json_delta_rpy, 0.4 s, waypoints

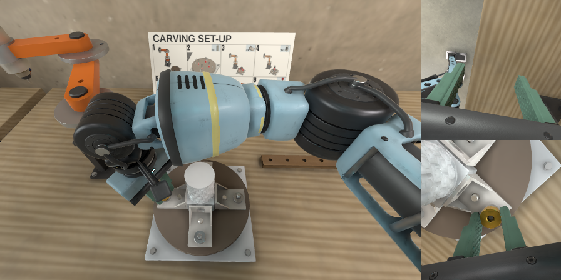R 382 105 83, -2 -15 -99, -82 57 -7, 26. L 261 479 207, 1 1 -100, 100 -2 1, 68. Base. Head 0 50. Camera 209 0 470, 64 0 -77, 0 -100 0

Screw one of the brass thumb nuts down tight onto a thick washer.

{"right": {"position": {"x": 1.1, "y": 0.3, "z": 0.4}, "rotation": {"roll": 2.8, "pitch": -6.8, "yaw": -48.0}, "grip": 0.00}, "left": {"position": {"x": 0.1, "y": 0.2, "z": -0.2}}, "base": {"forward": 0.1, "left": 0.4, "turn_left": 0.0}, "head": {"pan": 0.1, "tilt": 0.0}}
